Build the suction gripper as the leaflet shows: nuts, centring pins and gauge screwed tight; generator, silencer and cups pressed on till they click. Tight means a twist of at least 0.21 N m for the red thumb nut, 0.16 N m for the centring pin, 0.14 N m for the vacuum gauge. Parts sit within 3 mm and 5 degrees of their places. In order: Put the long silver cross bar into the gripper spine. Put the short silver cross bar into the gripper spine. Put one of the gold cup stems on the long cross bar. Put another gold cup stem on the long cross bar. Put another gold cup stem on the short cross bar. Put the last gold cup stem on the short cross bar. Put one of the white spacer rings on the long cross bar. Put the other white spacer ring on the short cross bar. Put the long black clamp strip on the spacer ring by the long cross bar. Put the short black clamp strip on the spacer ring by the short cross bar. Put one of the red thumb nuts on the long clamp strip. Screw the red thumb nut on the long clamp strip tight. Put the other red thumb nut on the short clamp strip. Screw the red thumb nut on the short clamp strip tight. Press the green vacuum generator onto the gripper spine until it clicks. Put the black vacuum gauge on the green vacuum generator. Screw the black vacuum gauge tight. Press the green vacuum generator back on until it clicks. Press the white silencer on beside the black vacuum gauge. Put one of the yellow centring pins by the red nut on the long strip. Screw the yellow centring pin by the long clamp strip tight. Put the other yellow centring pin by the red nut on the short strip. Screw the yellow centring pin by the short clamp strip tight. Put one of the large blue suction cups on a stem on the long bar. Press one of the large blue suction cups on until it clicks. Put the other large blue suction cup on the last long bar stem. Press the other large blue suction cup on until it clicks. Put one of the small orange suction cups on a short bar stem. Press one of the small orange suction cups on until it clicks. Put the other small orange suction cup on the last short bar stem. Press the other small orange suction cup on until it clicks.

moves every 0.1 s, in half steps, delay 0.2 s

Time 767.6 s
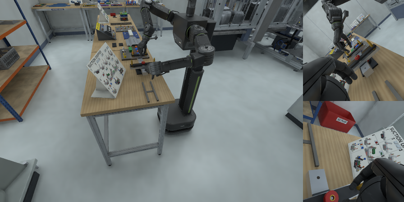C542 R485629538500600500443500418010t513523605i513555605m506537562r492534555l483533550e490551624 L503630461493594533522534409052t513493605i520429606m506428605r491466555l482467550e579585442

R502502501500460500500
R502504501500460500500
R500502500500460500500
R500502500498462499500
R502500501497462500500
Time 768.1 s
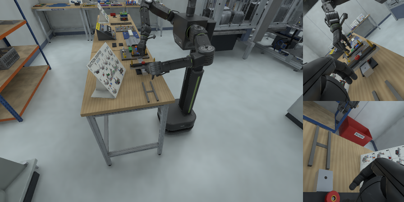C542 R485630537500600500469500405010t513523605i513555605m506537562r492534555l483533550e491550625 L503630461493594533522534409052t513493605i520429606m506428605r491466555l482467550e579585442

R502502501497462500500
R502502501500460500500
R502504501500464500500
R502502501500476500500
hold
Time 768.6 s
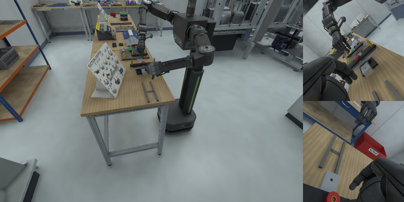C542 R484631537500600500497500400010t513523605i513555605m506537562r492534555l483533550e488557628 L503630461492594533522534409052t513493605i520429606m506428605r491466555l482467550e579585442

hold
hold
hold
hold
hold
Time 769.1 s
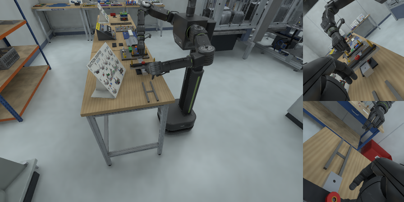C542 R484631537500600500505500400010t513523605i513555605m506537562r492534555l483533550e487559629 L503630461492594533522534409052t513493605i520429606m506428605r491466555l482467550e579585442

R500502500
hold
hold
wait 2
R502500501500488500500
R502502501500474500500
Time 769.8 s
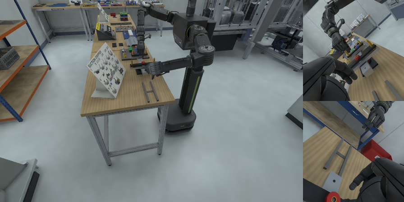C542 R484631536500600500505500400010t513523605i513555605m506537562r492534555l483533550e487560628 L503630461493594533522534409052t513493605i520429606m506428605r491466555l482467550e579585442

R502504501500464500500
R502504501500462500500e490548497
R503504500500464500500e492540494
R503504500500468500500e494532488
R504504501500476500500
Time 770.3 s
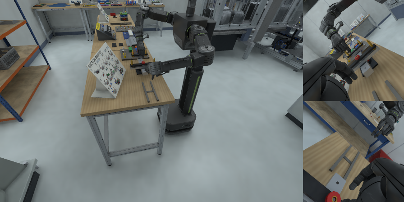C542 R484632536500600500528500404010t513523605i513555605m506537562r492534555l483533550e485568628 L502630461493594533522534409052t513493605i520429606m506428605r491466555l482467550e579585442

R502502501500482500500
hold
hold
hold
R503500502
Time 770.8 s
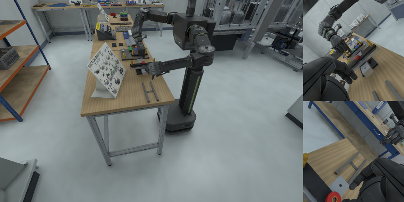C542 R484633535500600500539500408010t513523605i513555605m506537562r492534555l483533550e485572627 L503630461492594533522534409052t513493605i520429606m506428605r491466555l482467550e579585442

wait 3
Rt500499500i500502501m499500501
Rt500492501i500510502m499500510
Rt500480501i502521502m498508527
Rt500471499i505528499m498533539
Rt500473497i505523497m500550532
Rt500483497i505515497m501541516
Rm502526503
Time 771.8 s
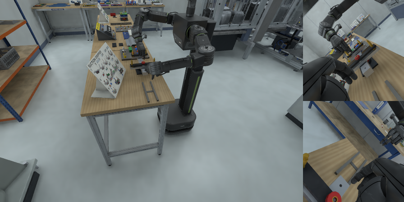C542 R484633535500600500539500408052t513501606i516579607m503553597r492534555l483533550e485572627 L503630461493594533522534409052t513493605i520429606m506428605r491466555l482467550e579585442

Rm501511500
Ri501500500
Rt500508501i501497501m500496500
R502504504t500513501i500492501m500488500
R502510504t500516501i500487501
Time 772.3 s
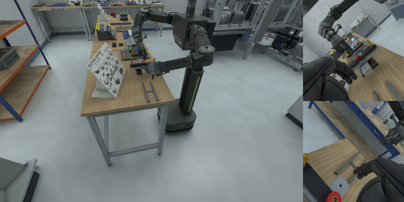C542 R484633535500600500539500408080t513490603i520589604m505590605r492534555l483533550e485572627 L503630461493594533522534409052t513493605i520429606m506428605r491466555l482467550e579585442

R504518505t500513500i500488500m500488500
R504522505497498500500t500506500i500489500m500488500
R505526506t500503500i500500499m500496500
R505526506t500509500i500497500m500498500r500500499l500500499
R504522505t500504500i500498500m500498500r500500501l500499500
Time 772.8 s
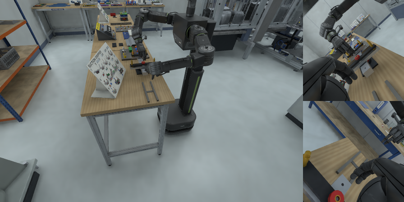C542 R485636536500600500540500408052t513507604i520573605m505571605r492534555l483533550e484574627 L503630461493594533522534409052t513493605i520429606m506428605r491466555l482467550e579585442

R504516505i500494500m500496500r500500501
R503510502i500499500m500499500r500500501
R503504502t500505500i500498500m500498500r500500499l500501499
Rt500499500i500498500r500500499l500501500
Rt500503500m500497500
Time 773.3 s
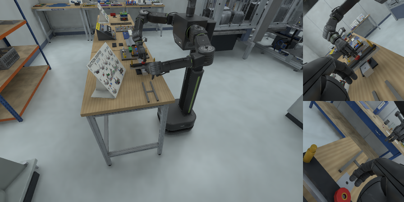C542 R485640536500600499540499408045t513512604i520570605m505569605r492534556l482532550e484577627 L503630461493594533522534409052t513493605i520429606m506428605r491466555l482467550e579585442

Rt500497500m501499500
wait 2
R500502503
R502504501
R502510501
R503514502
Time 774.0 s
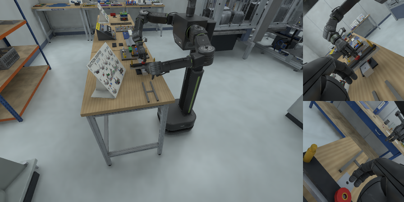C542 R485641536500600499540499408043t513511604i520568605m506567605r492534555l482533550e484577627 L503630461493594533522534409052t513493605i520429606m506428605r491466555l482467550e579585442

R503516502501502498500
R503516502
R502514501e499504492
R500510503
R500506503
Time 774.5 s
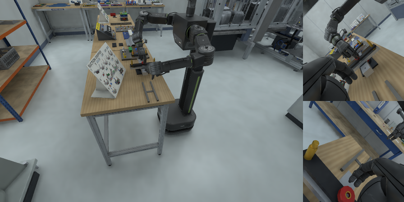C542 R485644536501600500539500408043t513511604i520568605m506567605r492534555l482533550e484579627 L503630461493594533522534409052t513493605i520429606m506428605r491466555l482467550e579585442

R502502504
hold
hold
hold
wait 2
R503498502
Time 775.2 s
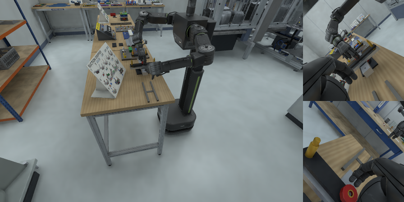C542 R485645536501600500539500408043t513511604i520568605m506567605r492534555l482533550e484578626 L503630461493594533522534409052t513493605i520429606m506428605r491466555l482467550e579584442

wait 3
Rt500505500i500495500m500495500
hold
Ri500495500m500495500
Rt500504500i500495500m500495500
Rt500504500i500495500m500495500
Rt500504500i500495500m500495500
Rt500504500i500495500m500499500
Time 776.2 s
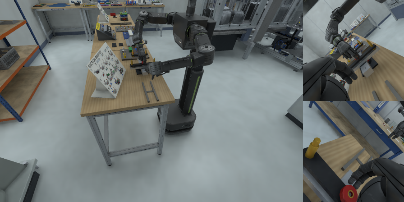C542 R485645536501600500539500408031t513517604i520561605m506560605r492534555l482533550e484578626 L503630461493594533522534409052t513493605i520429606m506428605r491466555l482467550e579584442

Rt500501500i500499500m500498499
Rt501511498i499496499m499494498r500500499l500500499
Rt502521494i499491497m499489496r500500497l500500498
Rt502527491i499487496m499486495
Rt502525491l501500498
Rt500518495i499490498m500489497r500500498l501500498
Ri498491498r500500498
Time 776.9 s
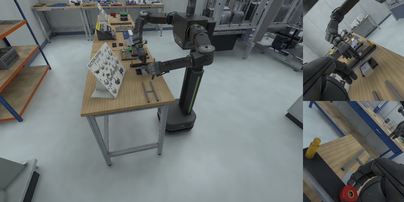C542 R485645536501600500539500408024t514521604i521557605m505558605r492534552l482533548e484578626 L503630461493594533522534409052t513493605i520429606m506428605r491466555l482467550e579584442

Rm500489496r500500498l500500498
Rr500500498l500500498
hold
Rr500500498l500500498
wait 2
R500498503500504500500
R500498503500508500500r500501499l500501499
R500498503500510500500
